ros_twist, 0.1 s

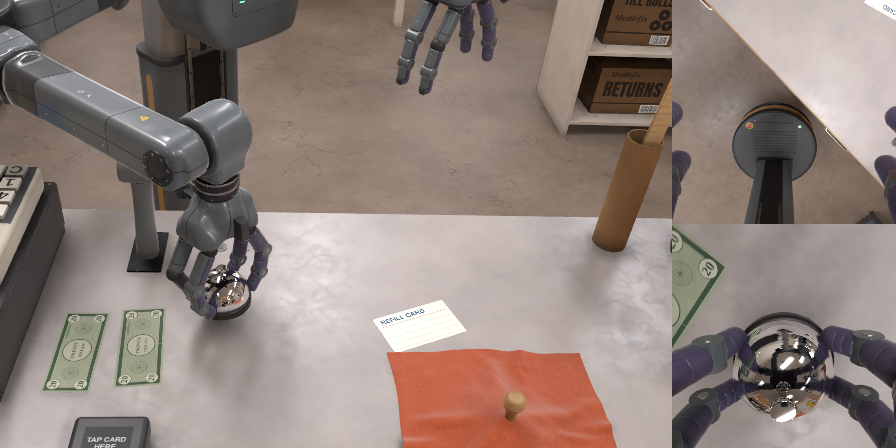R 553 -490 59, 0 0 -100, 0 100 0, 55, tips 23 -37 175, 22 38 176, -22 41 176, -22 -42 175. L 615 -52 311, 0 0 -100, 0 -100 0, 151, tips 22 88 176, 22 -88 176, -22 -88 176, -22 88 176. Camera 1204 -1024 825, -50 61 -61, 74 67 6

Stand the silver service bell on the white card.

right_twist: {linear: {x: 0.011, y: 0.007, z: 0.024}, angular: {x: 0.02, y: -0.02, z: -0.01}}
right_gripper: {position: 0.041}
right_thumb: {thumb_x: 0.000, thumb_y: 0.000, thumb_z: 0.000}
right_index: {index_x: 0.000, index_y: 0.000, index_z: 0.000}
right_middle: {middle_x: 0.000, middle_y: 0.000, middle_z: 0.000}
right_ring: {ring_x: 0.000, ring_y: 0.000, ring_z: 0.000}
left_twist: {linear: {x: 0.000, y: 0.000, z: 0.000}, angular: {x: 0.00, y: 0.00, z: 0.00}}
left_gripper: {position: 0.151}
left_thumb: {thumb_x: 0.000, thumb_y: 0.000, thumb_z: 0.000}
left_index: {index_x: 0.000, index_y: 0.000, index_z: 0.000}
left_middle: {middle_x: 0.000, middle_y: 0.000, middle_z: 0.000}
left_ring: {ring_x: 0.000, ring_y: 0.000, ring_z: 0.000}
